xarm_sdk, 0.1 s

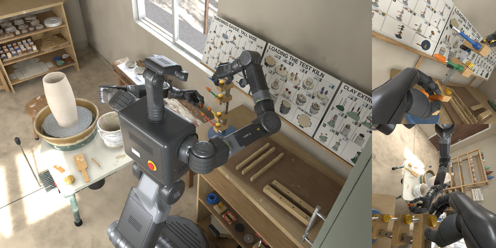R 466 46 391, 34 30 -89, -67 74 0, 29, tips 15 25 125, 25 71 125, 6 68 125, -10 42 56, -22 41 51. L 435 162 206, -13 -94 -31, -97 19 -14, 8, tips 15 -35 124, 24 -57 126, 6 -59 125, -10 -42 57, -22 -41 52. Base. Camera -620 -736 1315, 54 51 -67, 69 -73 0
right.set_servo_cartesian([465.9, 46.2, 391.2, -179.8, 26.8, -138.0])
right.set_gripper_position(258)
right.move_thumb(15.2, 25.1, 124.6)
right.move_index(24.6, 70.6, 125.4)
right.move_middle(6.1, 67.8, 125.1)
right.move_ring(-10.1, 42.3, 56.1)
right.move_little(-22.2, 41.3, 50.9)
left.set_servo_cartesian([434.6, 162.4, 205.5, -155.3, -70.0, -124.1])
left.set_gripper_position(73)
left.move_thumb(14.9, -35.0, 124.4)
left.move_index(24.4, -57.0, 125.6)
left.move_middle(6.1, -59.5, 124.8)
left.move_ring(-10.0, -42.0, 57.4)
left.move_little(-21.9, -41.5, 52.0)
base.move(0.0, 0.0, 0.0)

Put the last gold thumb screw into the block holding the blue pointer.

right.set_servo_cartesian([465.7, 47.9, 390.9, -179.9, 26.7, -119.0])
right.set_gripper_position(194)
right.move_thumb(15.2, 31.1, 124.7)
right.move_index(23.6, 65.6, 125.4)
right.move_middle(6.1, 67.8, 126.1)
right.move_ring(-10.1, 40.3, 66.1)
right.move_little(-21.2, 39.3, 59.9)
left.set_servo_cartesian([434.8, 162.9, 205.4, -155.2, -69.9, -124.3])
left.set_gripper_position(0)
left.move_thumb(16.5, -43.9, 121.7)
left.move_index(22.9, -51.0, 123.6)
left.move_middle(6.0, -56.0, 123.3)
left.move_ring(-10.1, -42.3, 58.0)
left.move_little(-21.4, -41.0, 52.4)
